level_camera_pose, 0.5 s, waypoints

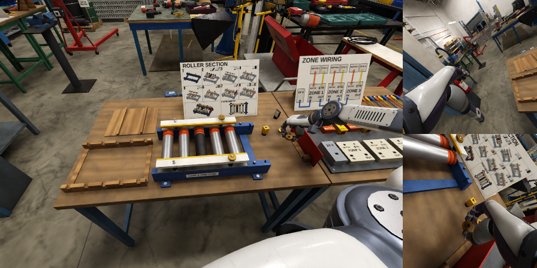R 399 575 531, 7 100 1, -62 3 79, 24, tips 15 27 124, 24 66 125, 6 65 125, -10 42 56, -21 41 52. L -530 170 88, -19 91 38, 41 42 -81, 96, tips 15 12 123, 21 -106 124, 4 -106 125, -13 -107 122, -28 -104 102. Base. Camera 654, 0 72 69, 100 0 0
R600644383507600501438503579024t500500500i500500500m500500500r500500500l500500500 L368542272481591538541542419096t500500500i500500500m500500500r500500500l500500500 B500500500

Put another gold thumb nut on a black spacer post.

R585626378505600502418503556009t501510498i499495499m499494498r500500499l500501499 L367542272
